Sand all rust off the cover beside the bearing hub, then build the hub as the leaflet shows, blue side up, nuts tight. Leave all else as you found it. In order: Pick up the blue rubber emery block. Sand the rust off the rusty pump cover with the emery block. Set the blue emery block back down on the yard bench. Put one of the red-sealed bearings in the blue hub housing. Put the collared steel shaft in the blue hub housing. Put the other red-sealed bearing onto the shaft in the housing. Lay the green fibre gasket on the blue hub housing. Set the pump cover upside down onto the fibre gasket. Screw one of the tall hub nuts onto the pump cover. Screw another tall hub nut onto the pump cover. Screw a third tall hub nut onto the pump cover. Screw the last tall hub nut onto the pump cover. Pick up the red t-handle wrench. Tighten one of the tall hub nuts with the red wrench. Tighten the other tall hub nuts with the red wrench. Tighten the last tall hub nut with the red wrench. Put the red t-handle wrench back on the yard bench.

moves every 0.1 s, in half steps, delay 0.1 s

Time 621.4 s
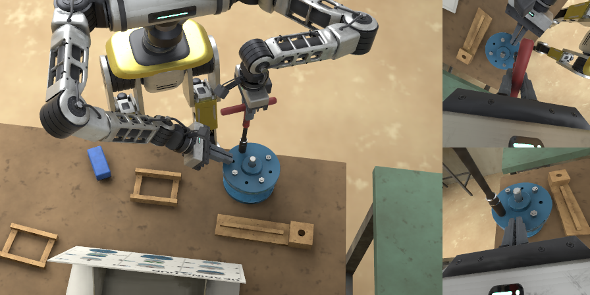C558 R525892491583555497496499400003e430814471 L532850498500600500472501596017e595811530

L500502500500488500500
L501502496502490500500
L500504500500494500500
hold
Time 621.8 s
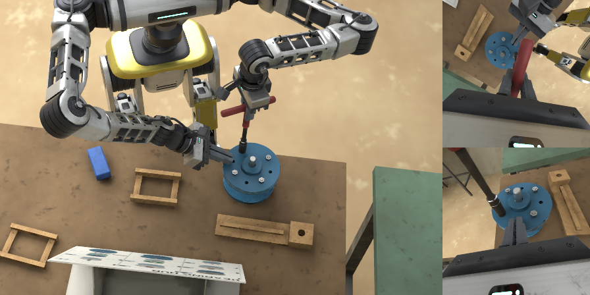C558 R525892491583555497496500400003e430814471 L532851499501600499466501594017e596811530

L500502500
hold
hold
hold
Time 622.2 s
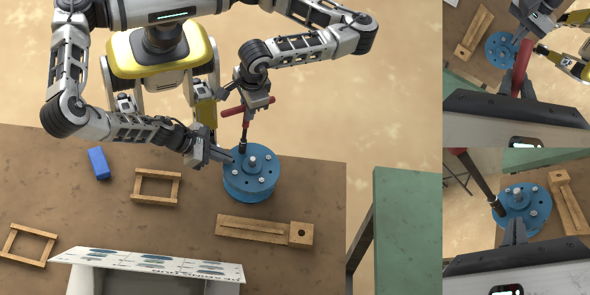C558 R525892491583555497496499400003e430814471 L532851499501600499466501594017e596811530

L501498496502506500500
L501498496502512500500
L500500500500518500500
L499500504498522500500
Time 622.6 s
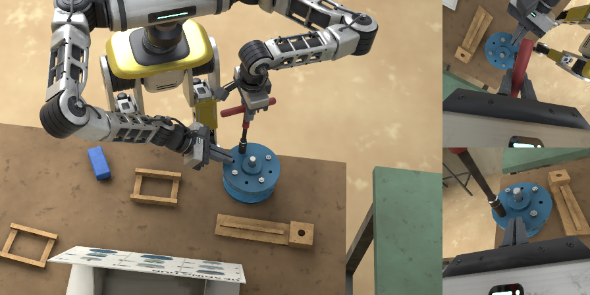C558 R525892491583555497496499400003e430814471 L532851498500600500471500596017e595811530

L500498500500526500500
L504498499501530502500
L500498498502534500500
L500498500500534500500
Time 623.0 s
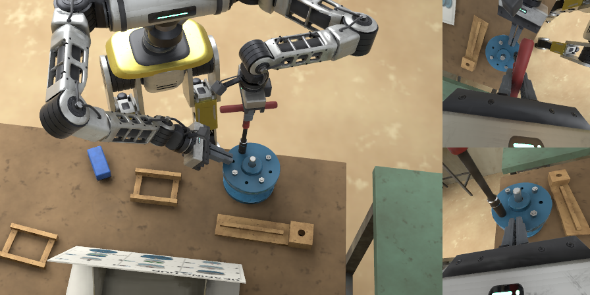C558 R525892491583555497496499400003e430814471 L533851499500600499494501600017e596812530

L500498500500532500500
L500500502500532500500e503496503
L500498500500534500500
L500498500500534500500
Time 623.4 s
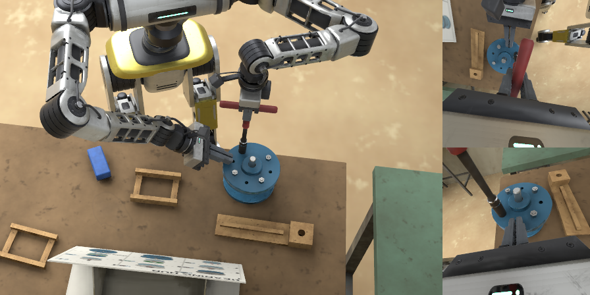C558 R525892491583555496496499400003e430814471 L532851499500600499519501598017e596812530

L500498498502534500500
L500498500500534500500
L500498500500532500500
L500498500500532500500
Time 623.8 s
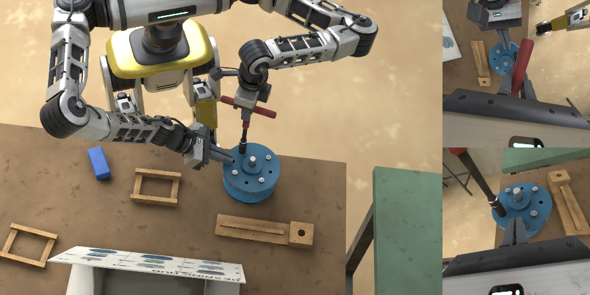C558 R525892491583555497496499400003e430814471 L532851499500600499541501591017e596813530

L502498500500534500500
L502498500500534500500
L502498500500534500500
L502500500500534500500
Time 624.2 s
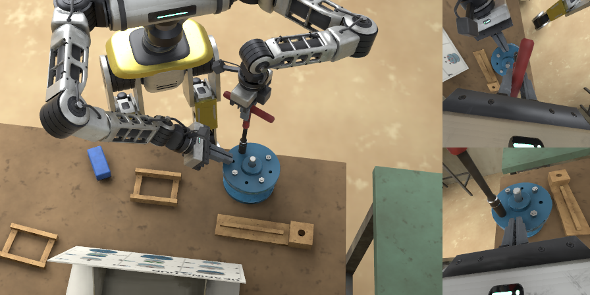C558 R525892491583555497496499400003e430814471 L532851499500600499562501578017e596814530

L502500500500534500500
L502500500500534500500e498496500
L501500496502534500500e498484500
L499500496502534499500e500478500
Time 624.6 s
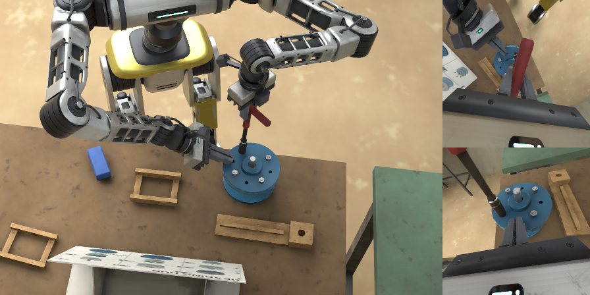C558 R525892491583555497496500400003e430814471 L532851499499600499577501563017e596814531

L500500498500536500500
L500500502498536500500
L500500498500534500500
L500500498500534500500
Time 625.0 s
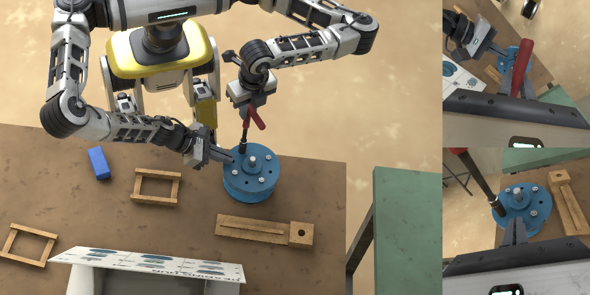C558 R525892491583555497496499400003e430814471 L532851499500600499591500542017e596811531

L500500498500534500500
L500498498500534500500
L500498498500536500500
L500498500498536500500
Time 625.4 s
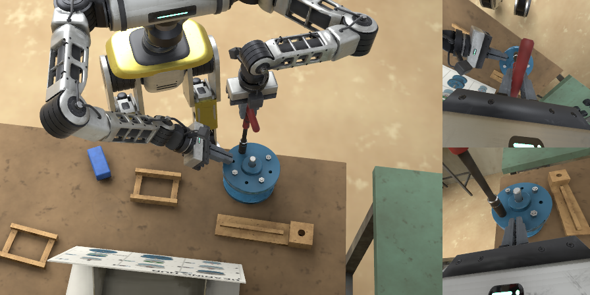C558 R525892491583555497496499400003e430814471 L532852499500600500599500517017e596812530

L500498500498536500500e503496503
L500498498500536500500
L500500498500536500500
L500500498500534500500
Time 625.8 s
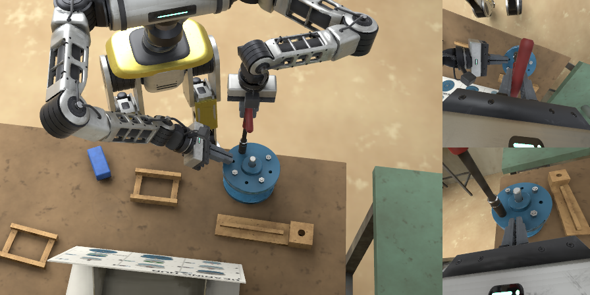C558 R525892491583555497496499400003e430814471 L532852499500600500600500492017e596812530

L500500498500536500500
L500498500498536500500
L500498500498532500500
L501498496500528500500
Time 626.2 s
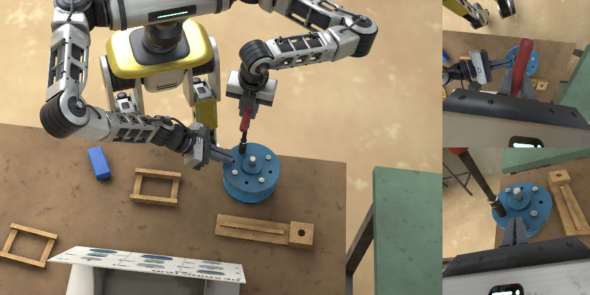C558 R525892491583555497496499400003e430814471 L532852499500600500596500472017e596813530

L501498496500518500500
hold
hold
L500498500498506500500
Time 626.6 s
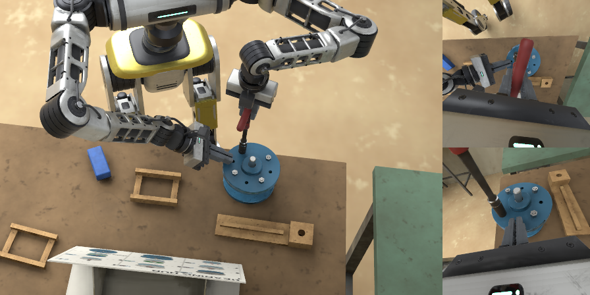C558 R525892491583555497496499400003e430814471 L533852499500600500593500463017e596813530

L500498500498512500500
L500498500498514500500
L500498500498514500500
hold
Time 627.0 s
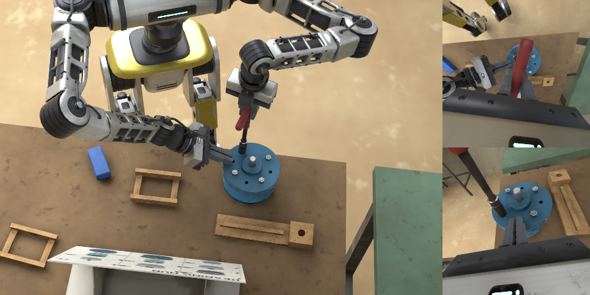C558 R525892491583555497496499400003e430814471 L533852499500600500591500458017e596814530

L500498498500506500500
hold
hold
L500498502498508500500
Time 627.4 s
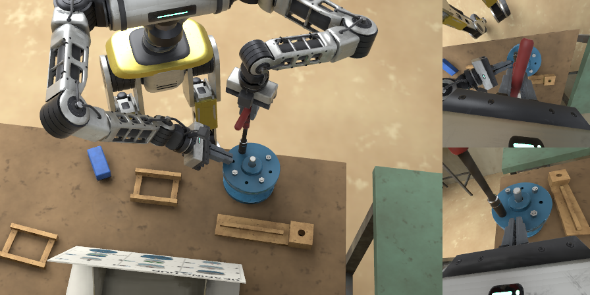C558 R525892491583555497496499400003e430814471 L533852499500600500589500455017e596814530

L500498502498512500500
L500498498500514500500
L500500498500514500500
hold
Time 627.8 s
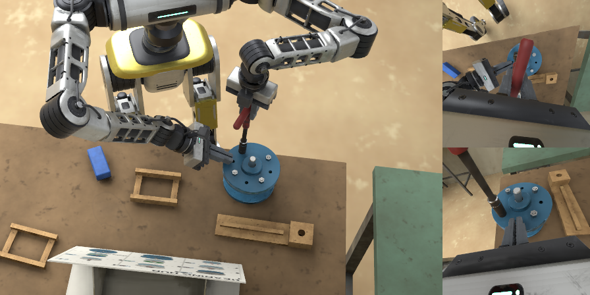C558 R525892491583555497496499400003e430814471 L533852499500600500586500450017e596814530

hold
L500500498500510500500
L500498498500514500500
L500498498500514500500
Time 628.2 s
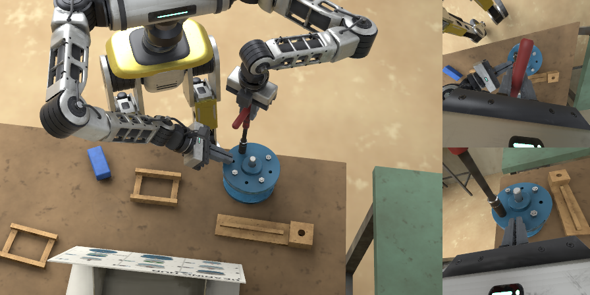C558 R525892491583555497496499400003e430814471 L533852499500600500584500446017e596814530

L502498499500516500500
hold
hold
L500498500
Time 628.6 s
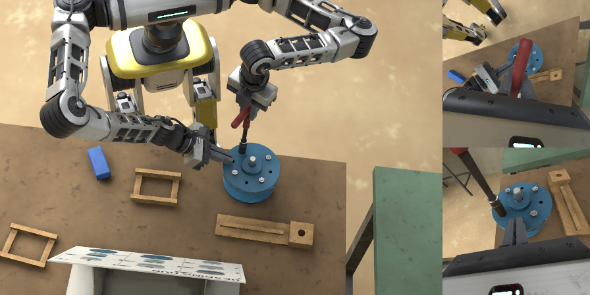C558 R525892491583555497496499400003e430814471 L533852499500600500580500440018e596814530

hold
hold
L500498498500506500500
L500498498500512500500
L500498502498516500500
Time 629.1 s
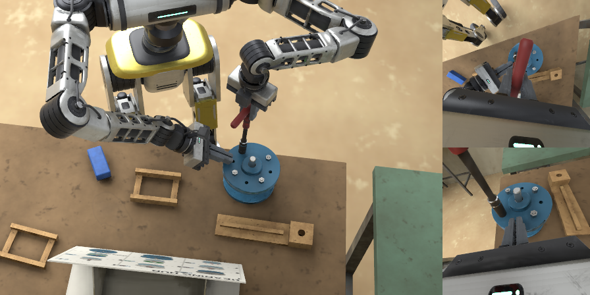C558 R525892491583555497496499400003e430814471 L533852499500600500579500439018e596814530

L500498502498516500500
Le501494502
hold
hold
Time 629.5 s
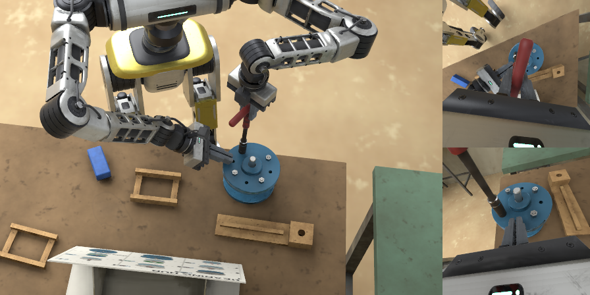C558 R525892491583555497496499400003e430814471 L533852499500600499575500434018e596814530

L500498498500508500500
L500498498500512500500
L500498498500514500500
L500498498500514500500
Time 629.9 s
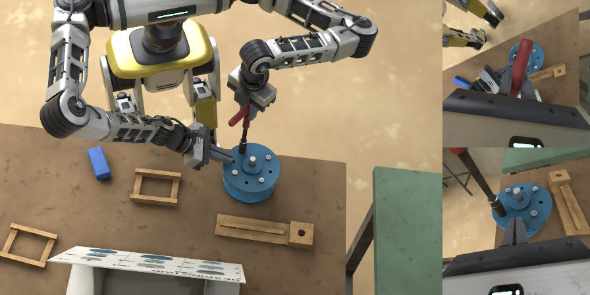C558 R525892491583555497496499400003e430814471 L533852499500600500572500430018e596814530

L500498498500512500500
hold
hold
L500498498500510500500
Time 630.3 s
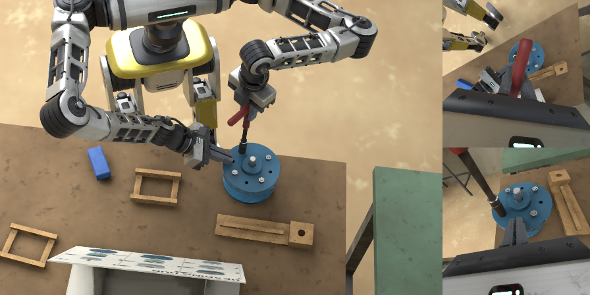C558 R525892491583555497496499400003e430814471 L533852499500600500569500428018e596814530

L500500498500514500500
L500498498500518500500
L500498500500518500500
L500498500500514500500
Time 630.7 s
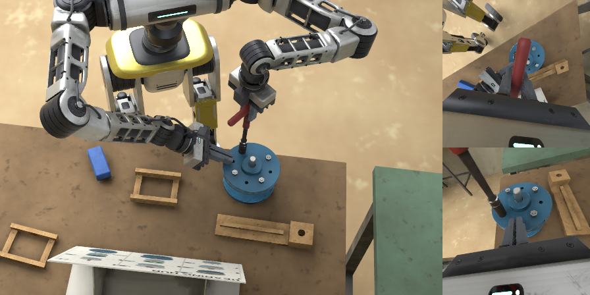C558 R525892491583555497496499400003e430814471 L533852499500600500565500424019e596814530

L500498500500510500500
hold
hold
L500498500500512500500
L500498500500518500500
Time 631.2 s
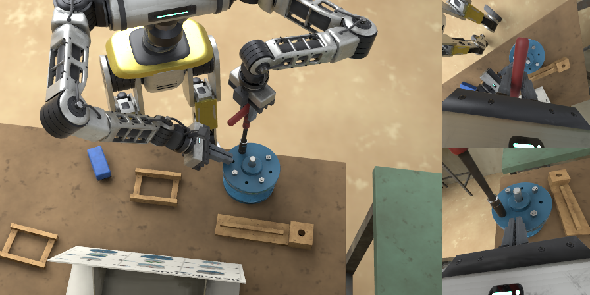C558 R525892491583555497496499400003e430814471 L533852499500600500564500423019e596814530

L500498498500520500500
L500498498500520500500
hold
hold
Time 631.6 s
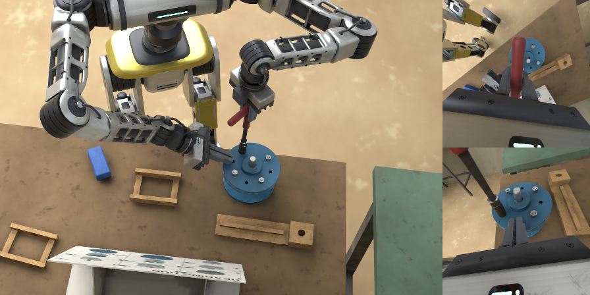C558 R525892491583555497496499400003e430814471 L533851499500600500557500418021e595814530

L500498500500512500500
L500498500500516500500
L500498500500520500500e492536492
L500498500500518500500e485570486
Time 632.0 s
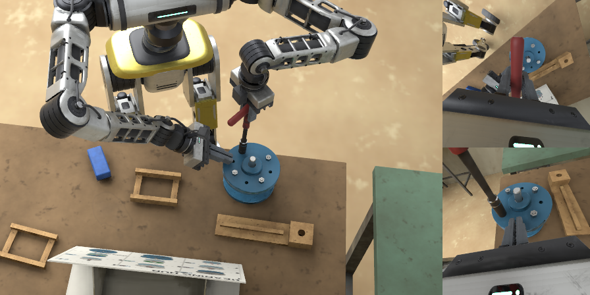C558 R525892491583555497496499400003e430814471 L533851499500600499555500416022e595815530

L500500500500514500500e486556488
L502500500500512500500
hold
hold
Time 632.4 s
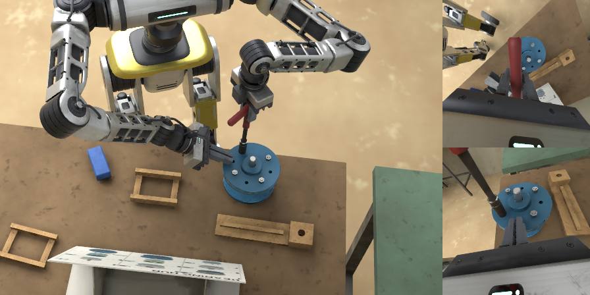C558 R525892491583555497496499400003e430815471 L533851499500600500551500414023e593825528

L500500500500502500500e503488503
L500500500500494500500
L500500500500488500500e505482503
L500500498502486500500
